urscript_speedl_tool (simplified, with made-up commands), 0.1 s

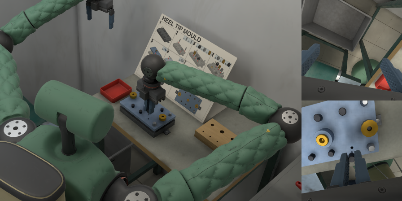R 64 1183 1286, -1 100 0, 69 0 -72, 12. L -163 1093 1756, 0 100 0, 84 0 -54, 110. Camera 1283, 4 66 75, 100 -6 0

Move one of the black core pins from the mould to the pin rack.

right: speedl(in_tool([0.004, -0.002, -0.027, 0.00, 0.00, 0.00]), a=5)
right: rq_move(255)
left: speedl(in_tool([0.000, 0.000, 0.000, 0.00, 0.00, 0.00]), a=5)
left: rq_move(0)
